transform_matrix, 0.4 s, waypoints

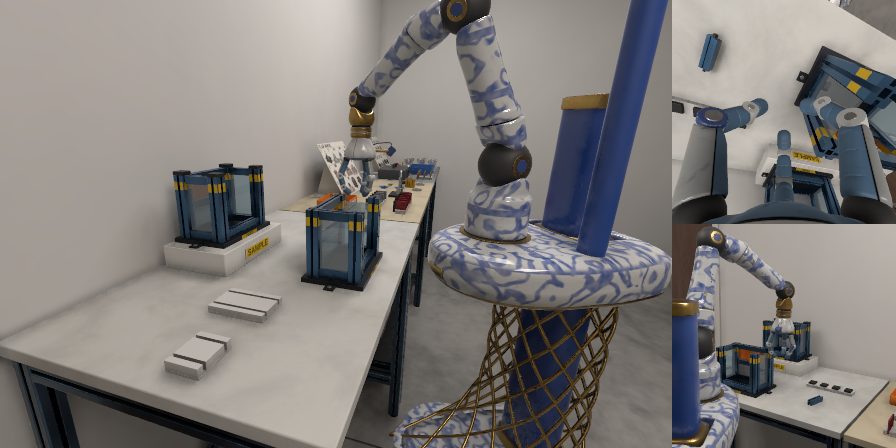R 334 -255 172, 2 3 -100, 64 77 4, 43, tips 0 -29 146, 25 15 147, -26 15 147. Base. Camera 603 699 355, -20 -94 -28, -98 20 1
matrix: -0.772 0.635 0.021 0.334 0.635 0.771 0.034 -0.255 0.006 0.040 -0.999 0.172; gripper: 0.043; thumb: 0.000 -0.029 0.146; index: 0.025 0.015 0.147; middle: -0.026 0.015 0.147
base: 0.000 0.000 0.000

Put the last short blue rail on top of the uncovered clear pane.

matrix: -0.725 0.689 0.001 0.276 0.689 0.725 -0.004 -0.374 -0.003 -0.002 -1.000 0.082; thumb: 0.000 -0.030 0.146; index: 0.025 0.014 0.147; middle: -0.026 0.015 0.146
